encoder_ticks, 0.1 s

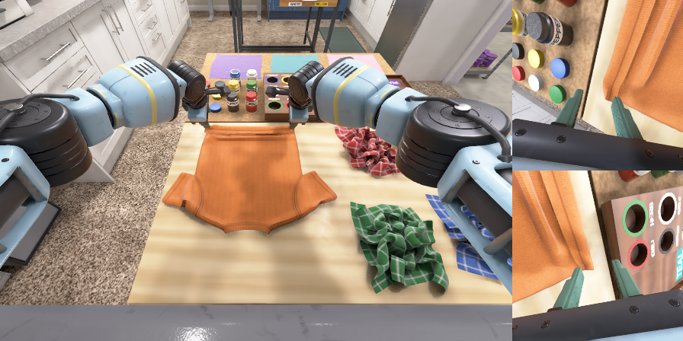R joints 113 6 -102 38 79 -55 -51, 767 -123 820, 46 0 -89, 89 0 46, 45. L joints 113 13 -101 43 79 -55 -53, 768 168 822, 46 0 -89, -89 0 -46, 45. Torso joints 378. Base. Head 0 53. Camera 199 0 1272, 60 0 -80, 0 -100 0
3336,2116,887,2481,2951,1419,1469,45,3339,2190,898,2538,2945,1425,1448,45,378,0,0,2048,2048,2648

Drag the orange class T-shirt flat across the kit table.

3362,2140,899,2527,2971,1363,1470,45,3376,2210,879,2579,2993,1380,1447,45,379,0,0,2048,2048,2649
